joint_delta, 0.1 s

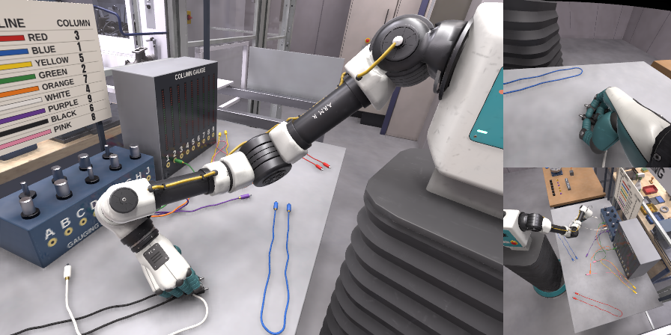R joints 19 35 69 75 -113 -68, 333 -368 4, -48 12 -87, 24 97 1, 0, tips 18 36 105, 20 52 103, 6 43 72, -10 40 63, -21 39 57. Torso joints 430. Base. Camera 583 -34 515, -67 -56 -48, -67 74 8

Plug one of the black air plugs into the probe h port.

R428529586550524540500t500506498i500498502m500500497r500500497l500500498 B500500500
